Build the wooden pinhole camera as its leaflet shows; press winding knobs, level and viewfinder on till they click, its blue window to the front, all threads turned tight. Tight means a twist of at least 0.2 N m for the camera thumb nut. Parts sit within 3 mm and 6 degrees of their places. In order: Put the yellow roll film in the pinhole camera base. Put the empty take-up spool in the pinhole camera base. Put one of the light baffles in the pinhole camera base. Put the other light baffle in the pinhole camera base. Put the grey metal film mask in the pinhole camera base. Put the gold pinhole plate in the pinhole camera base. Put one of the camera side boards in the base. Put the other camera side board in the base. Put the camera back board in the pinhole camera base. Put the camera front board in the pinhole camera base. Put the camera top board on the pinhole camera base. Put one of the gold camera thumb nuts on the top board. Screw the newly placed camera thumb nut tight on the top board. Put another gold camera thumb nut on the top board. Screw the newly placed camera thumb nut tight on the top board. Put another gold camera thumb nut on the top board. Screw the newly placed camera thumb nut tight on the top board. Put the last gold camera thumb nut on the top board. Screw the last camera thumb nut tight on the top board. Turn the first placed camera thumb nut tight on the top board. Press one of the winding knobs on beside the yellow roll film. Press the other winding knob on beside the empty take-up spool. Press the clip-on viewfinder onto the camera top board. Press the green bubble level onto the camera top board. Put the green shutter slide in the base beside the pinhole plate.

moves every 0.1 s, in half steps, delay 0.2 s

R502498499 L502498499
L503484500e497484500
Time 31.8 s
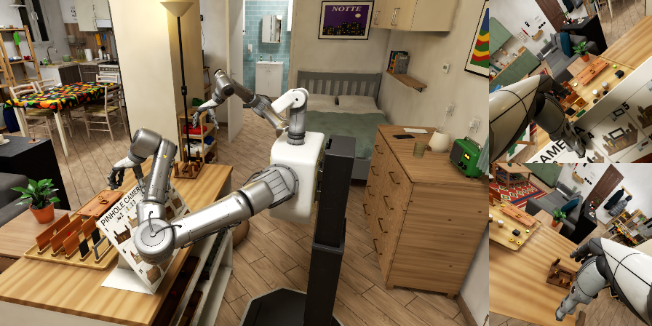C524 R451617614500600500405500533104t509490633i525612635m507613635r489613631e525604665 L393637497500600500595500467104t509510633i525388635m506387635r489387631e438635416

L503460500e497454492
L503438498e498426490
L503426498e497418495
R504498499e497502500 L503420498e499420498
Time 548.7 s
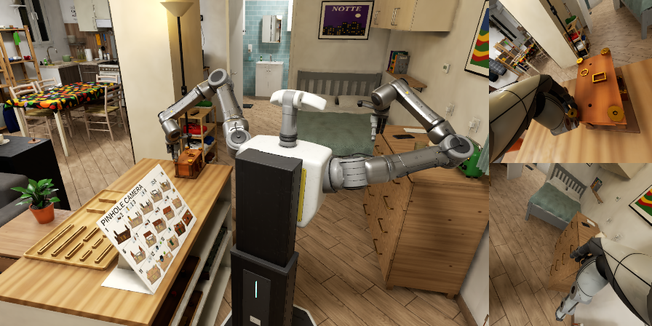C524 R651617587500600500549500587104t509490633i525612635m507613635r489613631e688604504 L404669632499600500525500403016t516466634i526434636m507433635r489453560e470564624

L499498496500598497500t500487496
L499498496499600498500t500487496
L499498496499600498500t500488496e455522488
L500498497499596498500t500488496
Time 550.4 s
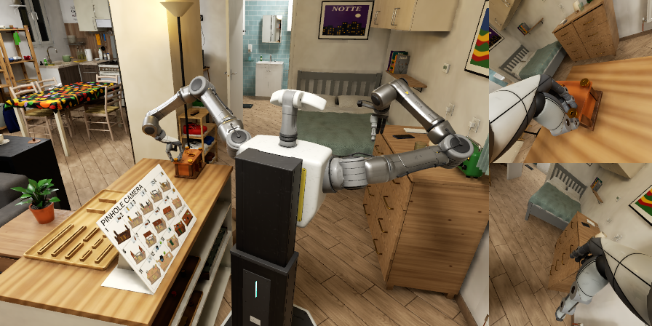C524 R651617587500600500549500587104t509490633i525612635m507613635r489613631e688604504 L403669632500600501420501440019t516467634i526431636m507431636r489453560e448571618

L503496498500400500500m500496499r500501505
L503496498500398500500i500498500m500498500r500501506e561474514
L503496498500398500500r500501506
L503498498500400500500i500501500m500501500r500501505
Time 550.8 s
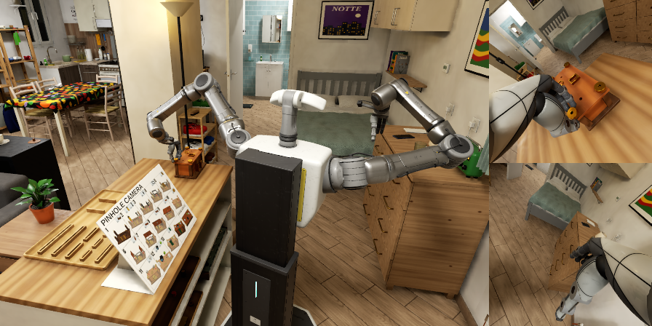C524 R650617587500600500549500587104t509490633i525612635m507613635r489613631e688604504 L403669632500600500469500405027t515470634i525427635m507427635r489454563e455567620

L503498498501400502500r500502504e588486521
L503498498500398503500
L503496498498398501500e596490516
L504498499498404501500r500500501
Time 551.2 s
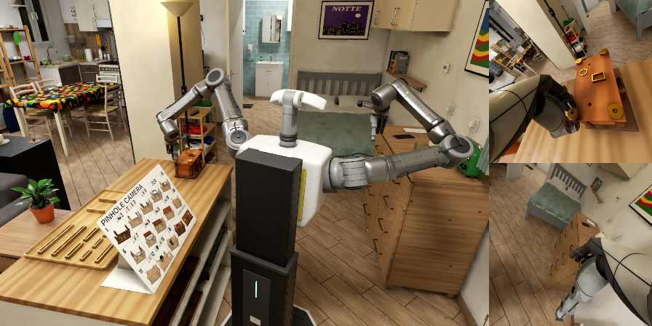C524 R651617587500600500549500587104t509490633i525612635m507613635r489613631e688604504 L404669632501600500539500408027t515471634i525427635m507427635r489456570e469563623

L503498498498410501500e552472488
L502498499498426501500e540482491
L498494501500446503500e560524519
L498496504500452503500
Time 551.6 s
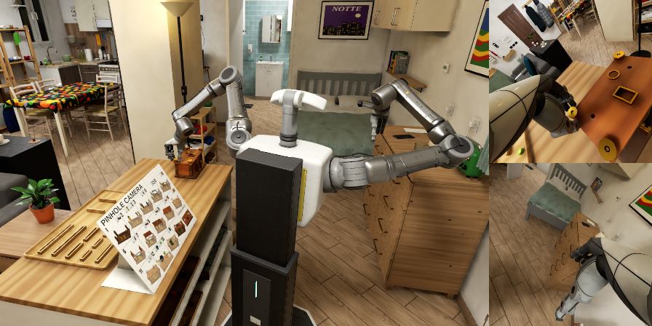C524 R651617587500600500549500587104t509490633i525612635m507613635r489613631e688604504 L404669632502600500589499454027t515471634i525427635m507427635r489457571e484560624

L501500504498448501500
L502502503497438502500
L503502500496428501500
L499502498497416500500e555678533
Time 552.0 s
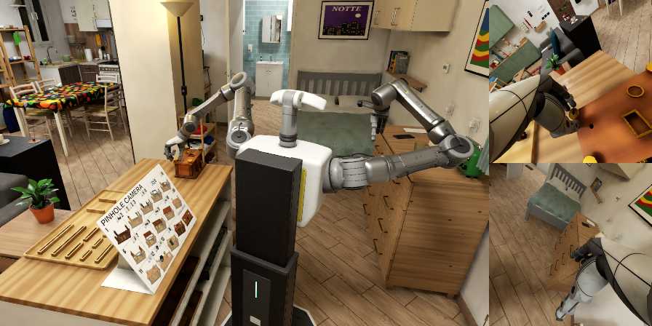C524 R651617587500600500549500587104t509490633i525612635m507613635r489613631e688604504 L404668632501600502600499491027t515471634i526427635m507427635r489457571e500573632

L498502497499406498500
L496500498500400500500e480606514
L496500498498398501500
L497498500499398498500e431540509
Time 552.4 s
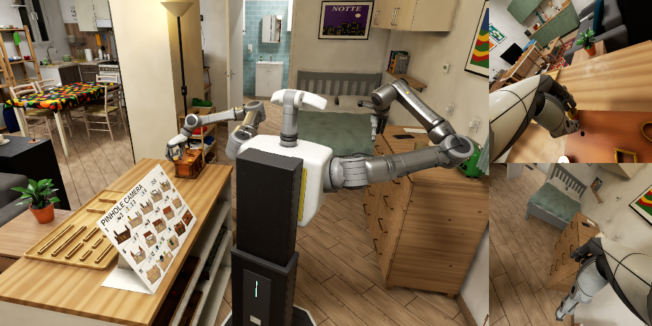C524 R651617587500600500549500587104t509490633i525612635m507613635r489613631e688603504 L404669633501600501588499547027t515471634i525427635m507427635r489457571e512608640

L497498500500402497500
L496498498500432497500e434498507
L496498498500470497500
L502496499500494497500
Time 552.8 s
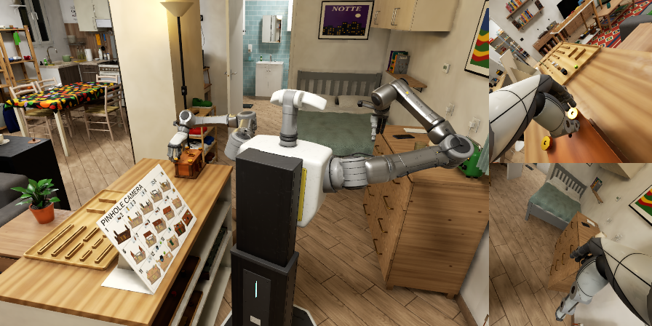C524 R651617587500600500549500587104t509490633i525612635m507613635r489613631e688604504 L404669633499600500536500593027t515471634i525427635m507427635r489457571e500619642

hold
hold
Le500516500
L498500497e497536500
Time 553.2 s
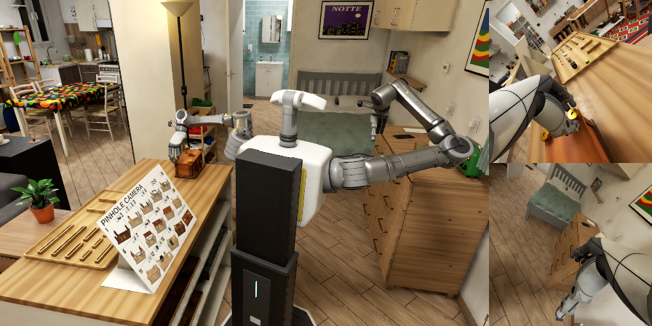C524 R651617587500600500549500587104t509490633i525612635m507613635r489613631e688604504 L404669633500600500523500597027t515471634i525427635m507427635r489457571e496618642

Le496548498
hold
hold
hold
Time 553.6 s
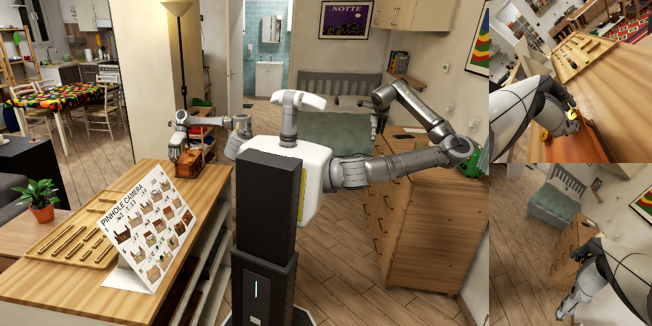C524 R651617587500600500549500587104t509490633i525612635m507613635r489613631e688603504 L404669633500600500523500597027t515471634i525427635m507427635r489457571e495624642

hold
hold
Lt500498500i500502500m500503500
L500498500502504499500t501494500i500506500m500506500
L500498500502510499500t501491500i500509500m500509500
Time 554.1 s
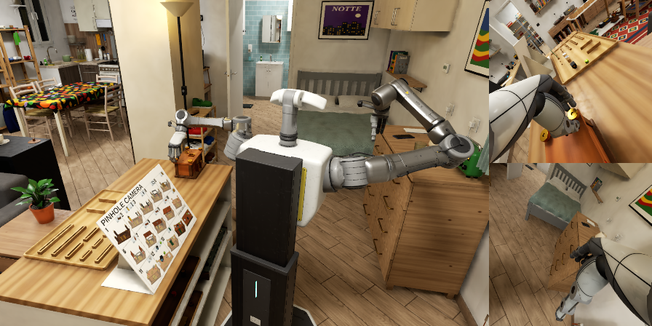C524 R651617587500600500549500587104t509490633i525612635m507613635r489613631e688603504 L404669633500600500523500597027t515471634i525427635m507427635r489457571e495625642

L502498499500514500500t501496500i500505500m500502500
L502498499500526500500t500499500i500501500m500502499
L502498499500540500500t500494498i499502499m499504498r500500498
L502498499501566502500t501489496i499505498m499506497r500500497
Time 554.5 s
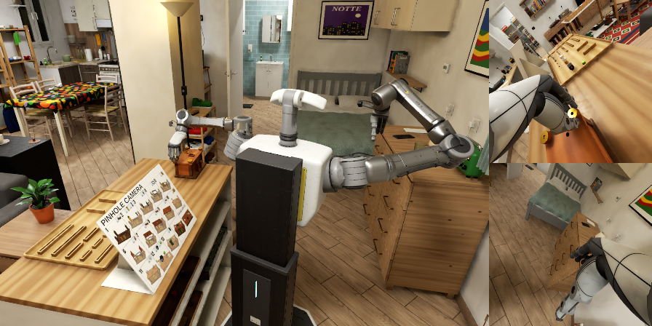C524 R651617587500600500549500587104t509490633i525612635m507613635r489613631e688603504 L404669633500600500531500595018t516467635i526433636m507431636r489457571e496625642

L502498496501590502500t501488496i499506498m500507497r500500497e575490492
L502498496501602502500t501489496r500500497
L502496496501602502500t500489497r500500497e556440493
L502496496500598503500t500490497r500500497
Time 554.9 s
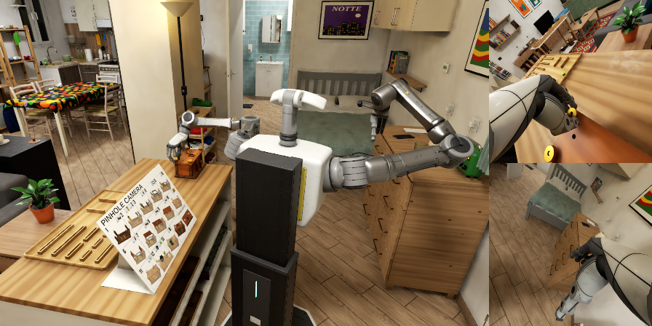C524 R651617587500600500549500587104t509490633i525612635m507613635r489613631e688603504 L404669633501600501573499568017t516465634i526433635m507432635r489457568e506624641

L502496496500594503500t500489497r500500497
L500496497500584503500t500489497r500499497e483376490
L499496496501576502500t500490497r500499497
L501498494503574500500t500489497e448404488
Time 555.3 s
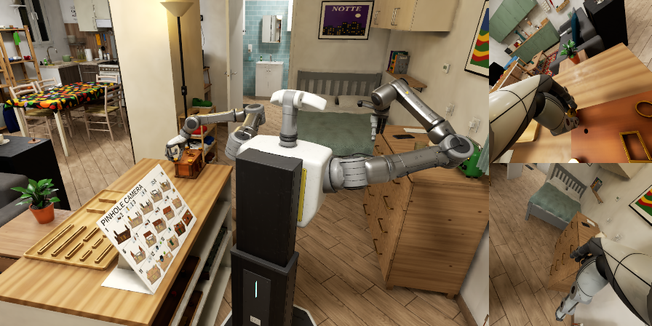C524 R651617587500600500549500587104t509490633i525612635m507613635r489613631e688604504 L404669633501600500600499507017t516465634i526433635m507431635r489456564e513608639

L501498494502578499500t500489497r500499498
L499496496500588500500t500489497
L499496496503598500500t500490497r500499499
L498496497503602500500t500490497r499498499
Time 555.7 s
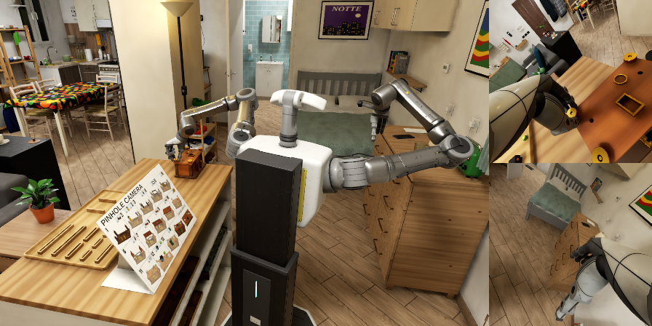C524 R651617587500600500549500587104t509490633i525612635m507613635r489613631e688604504 L404669633501600499589499454017t516465634i526433635m507431635r489455561e502589637

L498496497503604498500t500490497
L498496497502604499500t500489497e395496486
L499498496503604498500t500489497
L499496496500604497500t500489497
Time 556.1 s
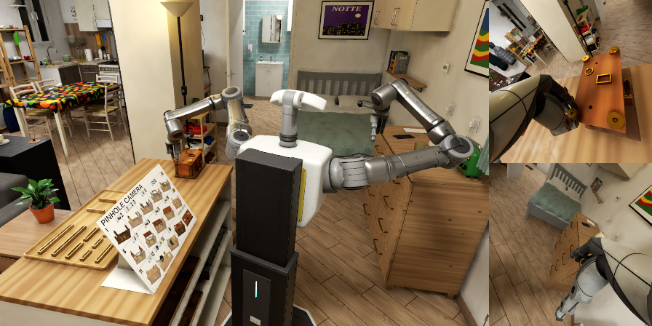C524 R651617587500600500549500587104t509490633i525612635m507613635r489613631e688604504 L404669632499600499537500407017t516465634i526433635m507432635r489453560e484587637

L498496497500604497500t500489497
L499498498500604497500t500489497e433514484
L499496496500596497500t500488497e441494478
L499496496500564497500t500488497
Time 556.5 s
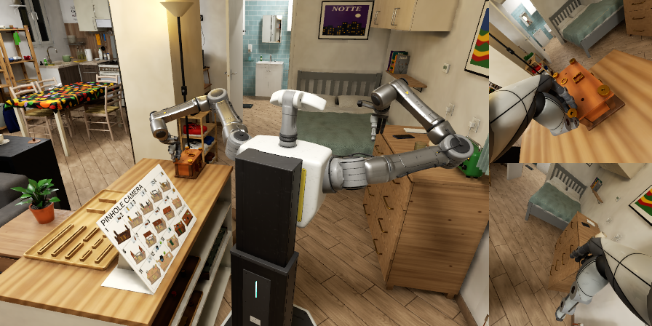C524 R651617587500600500549500587104t509490633i525612635m507613635r489613631e688604504 L404669632499600500466500406017t516466634i526433635m507432635r488453560e466589634

Lt500488497
Lt500489497
Lt500491497i499504498m499506498
L500496497500500500500t499493498i499503499m500505499
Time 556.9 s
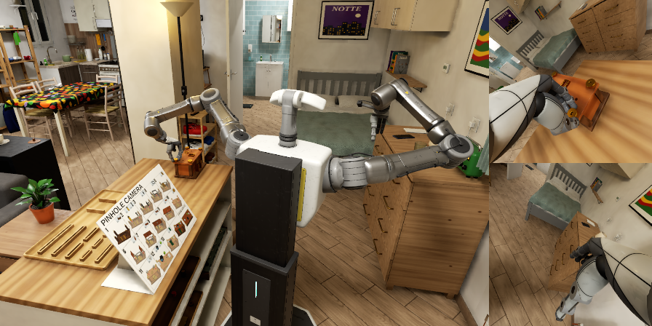C524 R650617587500600500549500587104t509490633i525612635m507613635r489613631e688604504 L403669632500600501434501425017t516465634i526433635m507432635r488453560e458588631

Lt499493498
Lt500496499i500502500m500502499
L500498497500496500500t500499500i500501500m500500499
L500498497500490500500t500501500i500500499
L499498498500484500500i500499500m500499500
L499498498500462500500t500501500i500499500
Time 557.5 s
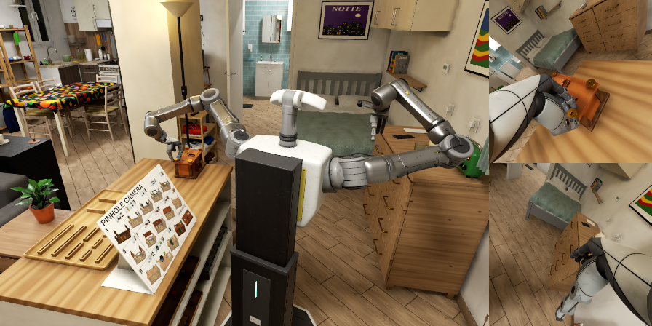C524 R651617587500600500549500587104t509490633i525612635m507613635r489613631e688604504 L403669632500600500434500424018t516466634i526433636m507431636r488453560e458588631

L500498497500428500500t500501500i500499500m500499500e535476505
L502496496500404500500t499504500i500497500m500497500
L504496495500396500500t500503500
L505496497500394500500r500501502
